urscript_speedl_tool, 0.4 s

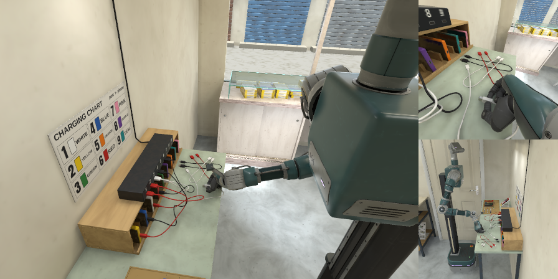R 16 733 747, -51 86 5, 11 1 99, 0, tips 18 36 106, 19 55 108, 7 43 69, -9 40 61, -21 40 55. Base. Camera 731, 2 54 84, 100 -3 0

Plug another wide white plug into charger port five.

speedl(in_tool([0.004, -0.001, -0.008, 0.00, 0.00, 0.00]), a=5)
rq_move(255)
set_thumb([0.001, 0.014, -0.009])
set_index([0.004, -0.011, -0.009])
set_middle([0.000, 0.000, -0.011])
set_ring([-0.002, 0.002, -0.009])
set_little([-0.002, 0.002, -0.007])
set_base([0.000, 0.000, 0.000])
